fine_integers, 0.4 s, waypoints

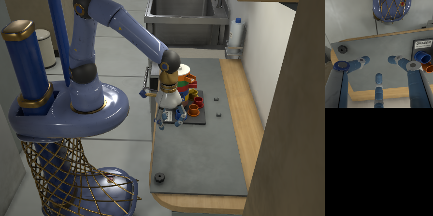R 417 -214 1007, 0 1 -100, 60 80 0, 50, tips 0 -33 147, 28 16 147, -28 17 147. Base. Camera 437 -1105 1742, -4 80 -60, 100 5 0
41717,-21421,100726,-9934,-29749,-97,4984,0,-3306,14665,2842,1625,14703,-2847,1663,14717,0,0,0

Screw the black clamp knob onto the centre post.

39684,-35245,92574,-9957,-29805,20,4995,0,-3315,14664,2845,1634,14697,-2852,1675,14711,0,-5,0
